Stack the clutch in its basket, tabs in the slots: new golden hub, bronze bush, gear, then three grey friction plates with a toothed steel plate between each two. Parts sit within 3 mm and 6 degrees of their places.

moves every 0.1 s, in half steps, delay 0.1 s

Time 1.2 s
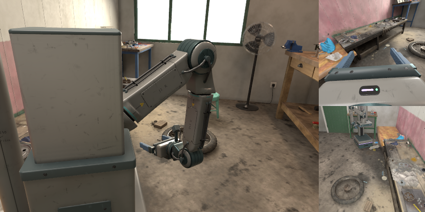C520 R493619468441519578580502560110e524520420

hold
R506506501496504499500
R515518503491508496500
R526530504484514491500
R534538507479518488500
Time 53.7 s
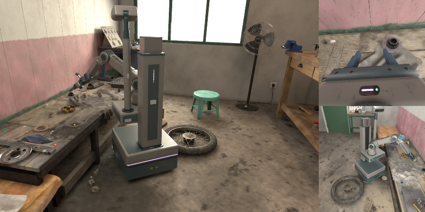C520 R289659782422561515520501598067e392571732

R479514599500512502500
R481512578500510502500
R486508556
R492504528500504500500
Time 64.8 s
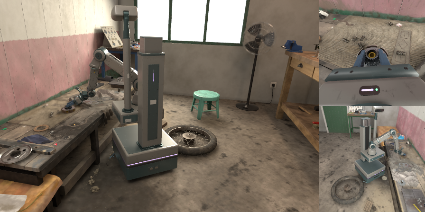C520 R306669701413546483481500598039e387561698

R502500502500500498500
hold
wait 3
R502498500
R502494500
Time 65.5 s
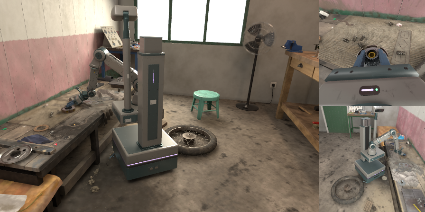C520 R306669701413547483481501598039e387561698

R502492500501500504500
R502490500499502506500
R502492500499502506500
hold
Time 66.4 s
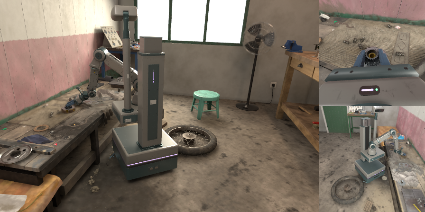C520 R306668701411543484482500598039e387561698

R498498498498498502500
R498498498
R498500498
hold
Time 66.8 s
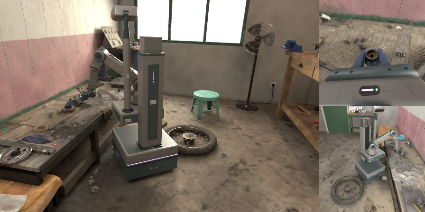C520 R306668701411543483481500598039e387561698

R500498498
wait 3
R502500502498502502500
R502504502
R502506502
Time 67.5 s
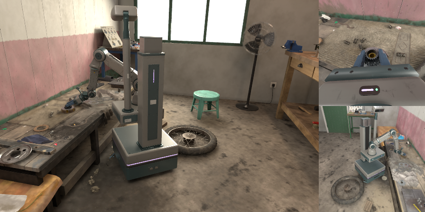C520 R306668701411542483481500598039e387561698

R502510500
R502506500
R502510500
R502514500
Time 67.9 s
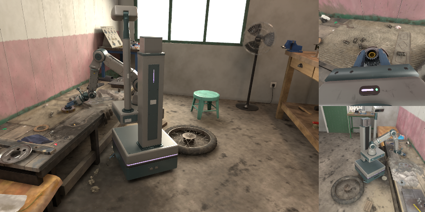C520 R306669701410541483482500598039e386563698

R502518500
R500500500500500500500
R502500502502500498500
hold
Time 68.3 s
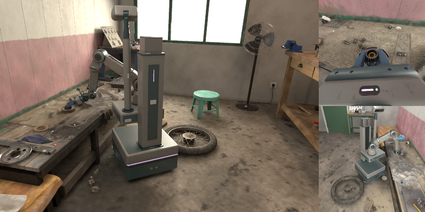C520 R306669701410540483482500598039e385564699

R502500500500500498500
hold
hold
R504498499499500504500
R504496501498498511500
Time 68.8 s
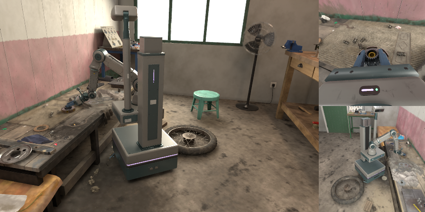C520 R306669701410541483482500598039e386563698

R504496501499498513500
R502496502499500513500
R502496502498500509500
R502498502499500504500
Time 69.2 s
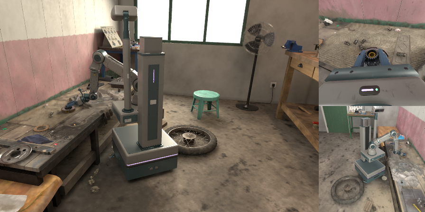C520 R307669701407533482481500598039e384566700

hold
hold
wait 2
R500502500
R500504500
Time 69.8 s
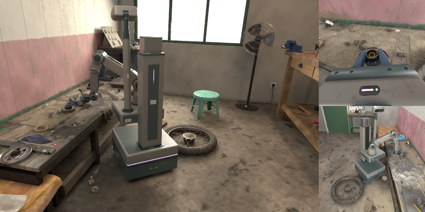C520 R307669701407532482481500598039e384566700

hold
R500500500
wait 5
R502500502498500500500
R502500502492500500500
R503500503485500499500
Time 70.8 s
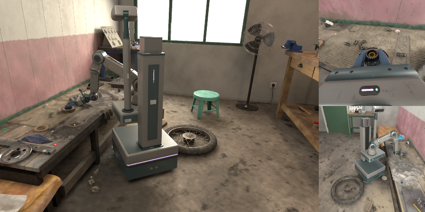C520 R307669701407532482481500598039e384567700

R503500503487500499500
R502500502492500500500
R502500500502500502500
R502500498513500503500
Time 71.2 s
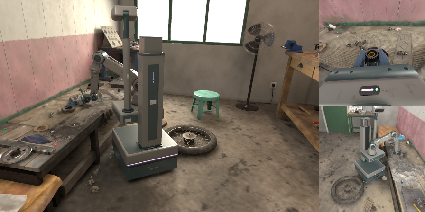C520 R307669701407530479481508598039e384567703

R502500498522500505500
R501498496524500505500
R502498498517500502500
hold
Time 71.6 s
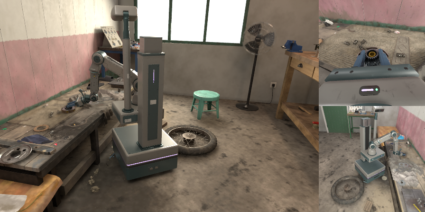C520 R307669701406530484481495598039e383568699

R502498502494500499500
R501498504485500499500
R501500504483500498500
R500498502485500497500
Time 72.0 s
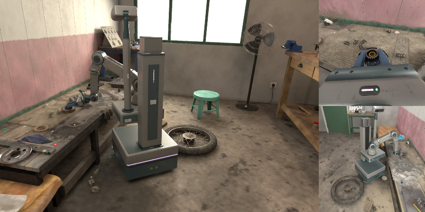C520 R307670701406530483481497598039e383568700

R500498502495500497500
R500498500506500499500
hold
R502498500
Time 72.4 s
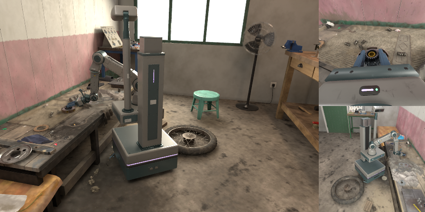C520 R307670701407531482481501598039e383567701

hold
hold
R502500500
R502504502500502502500
R502506502
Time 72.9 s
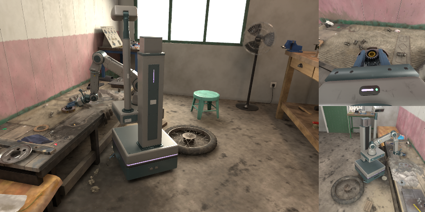C520 R307670701406531482481500598039e383567701

R502508502
R502508502
R500508500
hold
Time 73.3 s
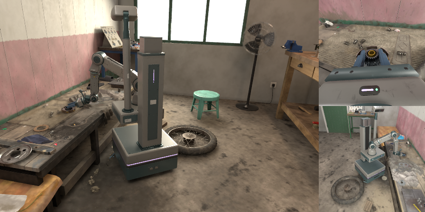C520 R307671701406530483482500598039e382569701

R498504500
hold
R498502500
hold
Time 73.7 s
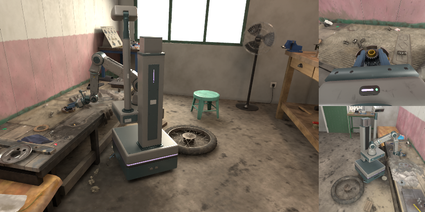C520 R306672701406530483482500598039e382570701

hold
R500502500
hold
hold
R500500500
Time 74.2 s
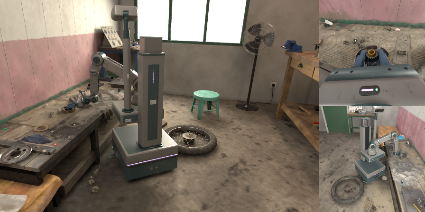C520 R306672701406530483482500598039e382570701

R498498500
R498498498
hold
R498498498
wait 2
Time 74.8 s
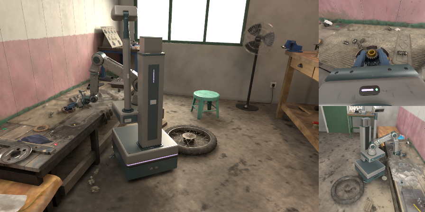C520 R306672701406530483482500598039e382570701

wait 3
R500500500
R500500500500500500528
hold
hold
R500502500
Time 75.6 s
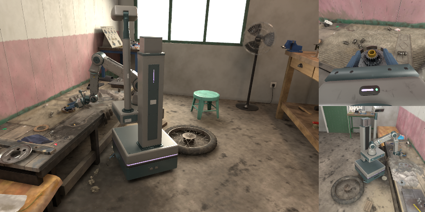C520 R306672701406530483482500598067e382570701

hold
hold
hold
R504476501
R514454507500500498540e525456494
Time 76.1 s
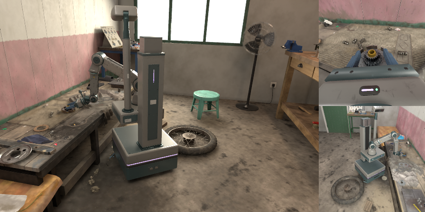C520 R306672701406530483482500598067e382570701

R531444530499506496540
R545450553501510494534
R554466574502514491500
R558482583502516489500
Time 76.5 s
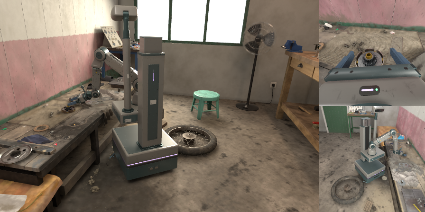C520 R312662707407533486486500599110e389559702

R560494591501518487500
R558496593499520488500
R558500593499520488500
R558502593499520488500e524482523
